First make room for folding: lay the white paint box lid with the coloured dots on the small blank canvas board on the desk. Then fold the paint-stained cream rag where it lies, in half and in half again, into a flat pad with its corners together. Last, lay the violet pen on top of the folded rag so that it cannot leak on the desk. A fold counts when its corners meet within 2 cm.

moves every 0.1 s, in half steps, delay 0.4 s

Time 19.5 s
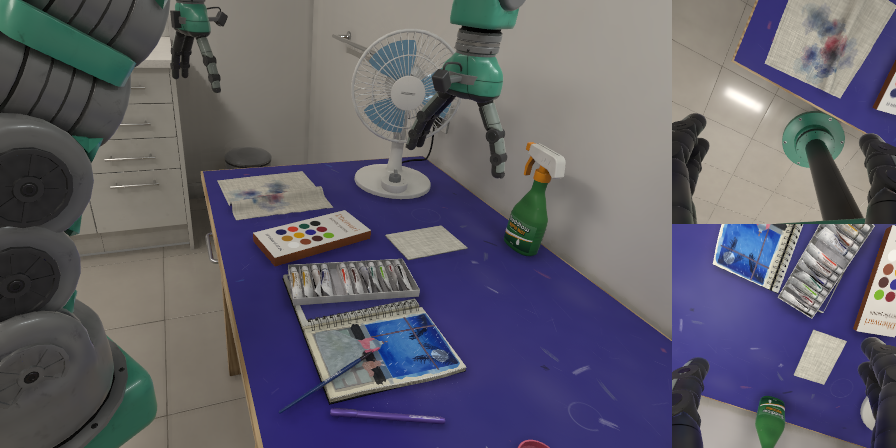C529 R556553411500600500428500570126t500425646i512574647m488574647e512462371 L433550492500600500571500430126t500575645i512426647m488426647e398454446

hold
R492504504
R481514511500502500500
R467528521500504500500
R452540528500506500500
R439550534500506500500
R432556541500508500500
R428560544502508501500
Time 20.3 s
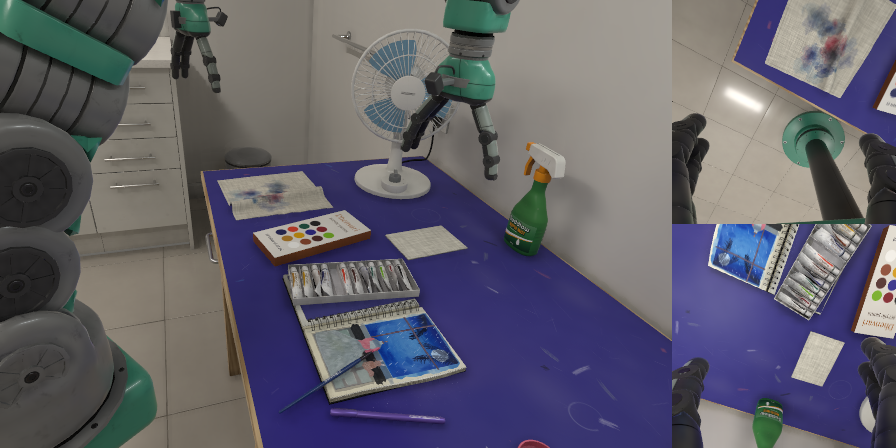C529 R554555413500600500429500571126t500425646i512574647m488574647e511462372 L433550492500600500571500430126t500575645i512426647m488426647e398454446

R428560544502508501500
R426560542502508501500
R426560542500508500500
R428558544502508501500
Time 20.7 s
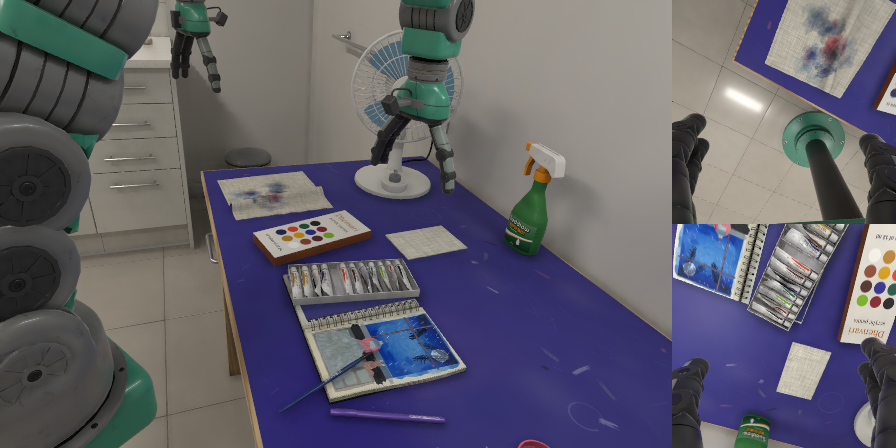C529 R540566421500600499433501574126t500425646i512574647m488574647e505465378 L433550492500600500571500430126t500575645i512426647m488426647e398454446

R425560544502508501500
R428560544502508501500
R428558544502508501500
R434554542502506501500
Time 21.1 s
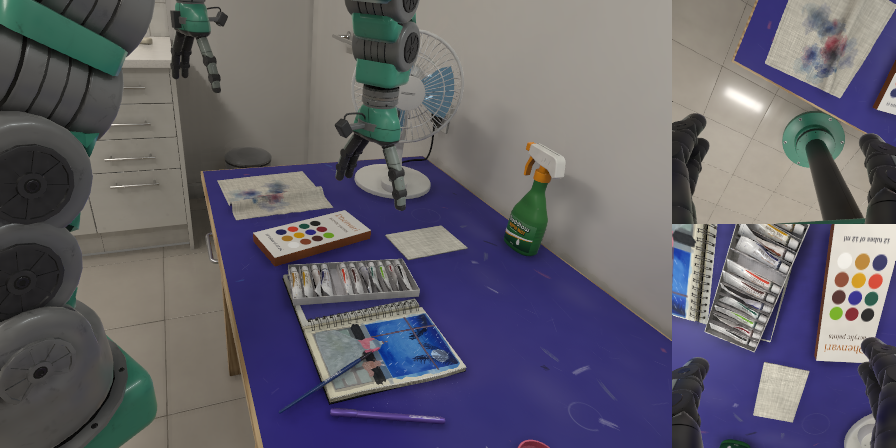C529 R525579430501600499438501578126t500425646i512574647m488574647e498469388 L433550492500600500571500430126t500575645i512426647m488426647e398454446

R439548534500506500500
R451540527502506501500
R465530520502504501500
R478518512
